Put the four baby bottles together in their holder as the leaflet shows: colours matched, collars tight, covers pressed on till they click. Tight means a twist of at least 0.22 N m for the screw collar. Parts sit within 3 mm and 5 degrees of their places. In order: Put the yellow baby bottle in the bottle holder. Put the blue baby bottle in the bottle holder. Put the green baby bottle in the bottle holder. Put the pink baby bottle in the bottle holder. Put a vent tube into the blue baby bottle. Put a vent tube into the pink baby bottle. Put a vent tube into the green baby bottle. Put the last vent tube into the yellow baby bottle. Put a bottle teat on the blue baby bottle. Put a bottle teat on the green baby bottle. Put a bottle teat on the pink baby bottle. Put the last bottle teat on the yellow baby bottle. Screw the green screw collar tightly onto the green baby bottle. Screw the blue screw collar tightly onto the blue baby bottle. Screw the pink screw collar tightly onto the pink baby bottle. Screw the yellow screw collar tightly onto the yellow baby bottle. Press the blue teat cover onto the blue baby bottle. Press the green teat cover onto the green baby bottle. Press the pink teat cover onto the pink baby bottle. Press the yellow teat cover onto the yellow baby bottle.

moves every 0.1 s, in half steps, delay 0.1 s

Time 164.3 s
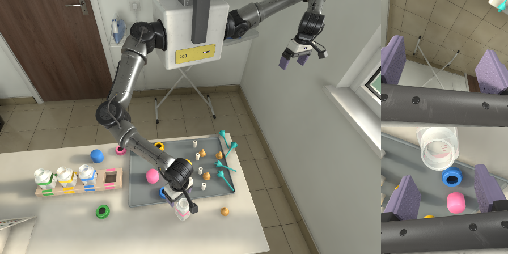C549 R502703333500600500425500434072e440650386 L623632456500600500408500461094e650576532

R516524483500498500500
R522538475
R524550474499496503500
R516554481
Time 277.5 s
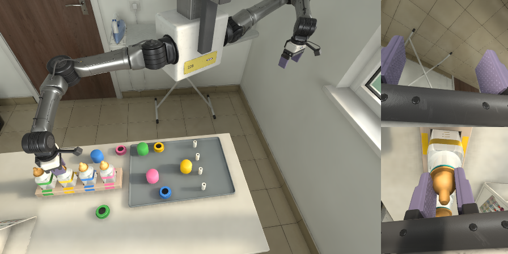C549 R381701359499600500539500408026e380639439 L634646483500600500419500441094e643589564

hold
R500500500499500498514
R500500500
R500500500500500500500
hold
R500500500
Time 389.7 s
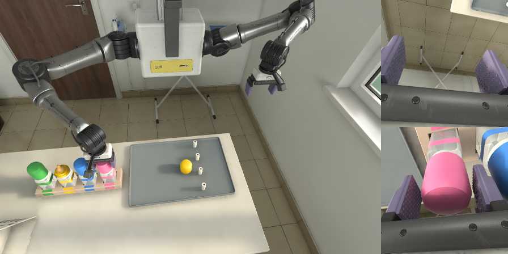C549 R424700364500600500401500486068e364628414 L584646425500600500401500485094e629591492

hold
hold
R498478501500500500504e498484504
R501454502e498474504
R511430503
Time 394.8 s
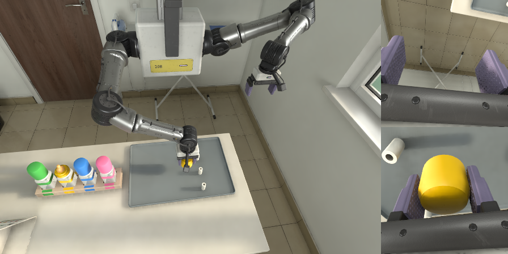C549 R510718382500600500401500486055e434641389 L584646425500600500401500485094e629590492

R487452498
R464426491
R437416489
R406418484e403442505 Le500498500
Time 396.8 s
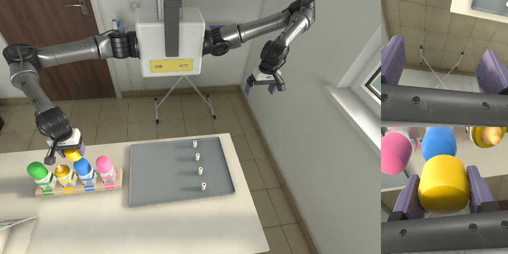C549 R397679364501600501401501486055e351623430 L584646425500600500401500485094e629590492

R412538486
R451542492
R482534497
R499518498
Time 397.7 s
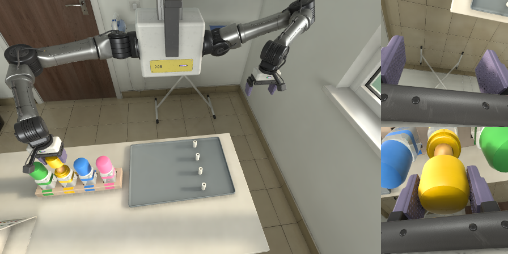C549 R382688361500600500401500486055e348627435 L584646425500600500401500485094e629590492

R502528487
R503544486
R502552492
R502546499
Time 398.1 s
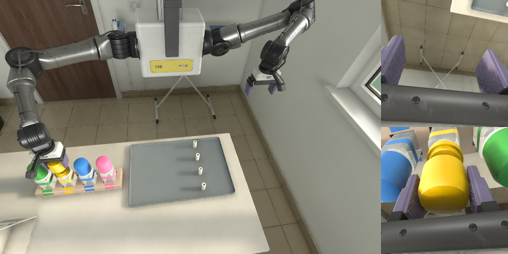C549 R382694359500600501401500486055e349628432 L584646425500600500401500485094e629590492

R501532502
R501522502
R501522502
hold
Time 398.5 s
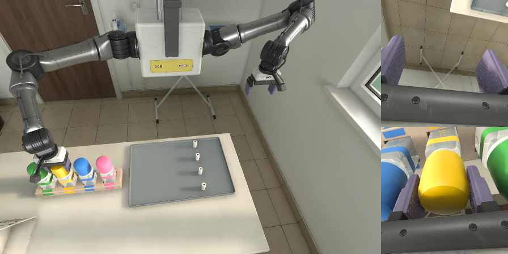C549 R382700359500600500401500486055e350630431 L584646425500600500401500485094e629590492

hold
R503502501
R503492501
R503490501
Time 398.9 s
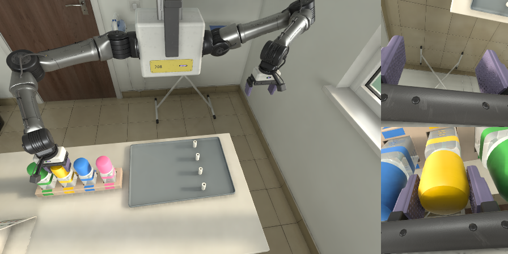C549 R382700359500600500401500486055e350630431 L584647425500600500401500485094e629590492

R502490499
hold
hold
hold
R503504501e502494499
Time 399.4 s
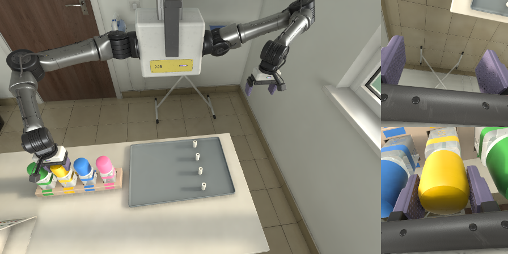C549 R382699359499600500401500486055e350630431 L584646425500600500401500485094e629590492

R501508502499500498515
R501506502499500498513
hold
hold
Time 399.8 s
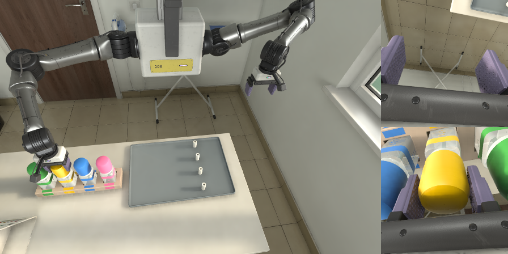C549 R382700359500600500401500486060e350629431 L584646425500600500401500485094e629590492

hold
hold
R500480500500500500512
R501454502
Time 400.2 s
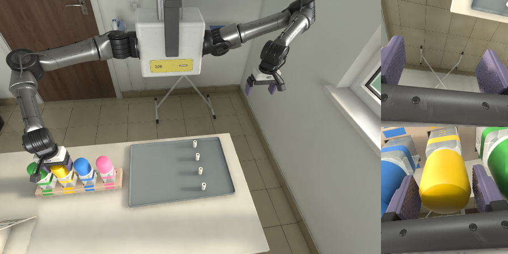C549 R382700359500600500401500486068e350629431 L584646425500600500401500485094e629590492

R502420511
R506404525
R514410543
R520432553
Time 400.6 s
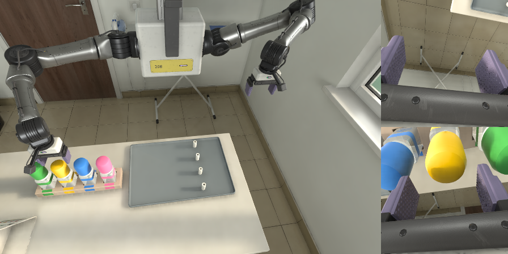C549 R383686362500600500401500486080e348626435 L584646425500600500401500485094e629590492

R518458545
R513476529
R506490513
hold
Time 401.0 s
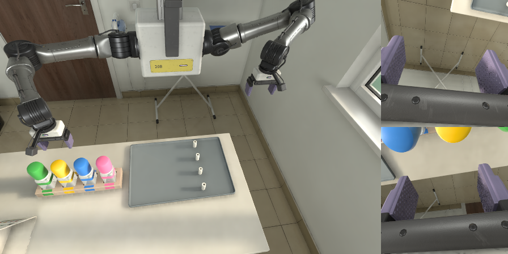C549 R386675371500600500401500486080e344625442 L584646425500600500401500485094e629590492

hold
hold
hold
hold
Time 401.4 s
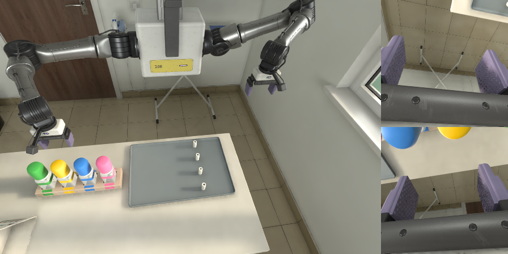C549 R386675371500600500401500486080e344625442 L584646425500600500401500485094e629590492

hold
hold
hold
hold
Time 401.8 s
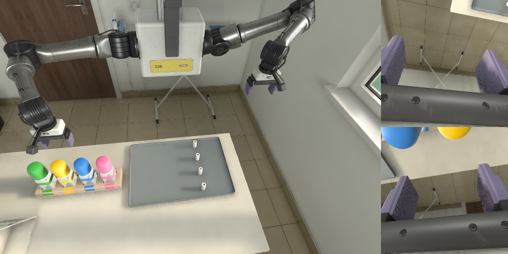C549 R386675371500600500401500486080e344625442 L584646425500600500401500485094e629590492

done
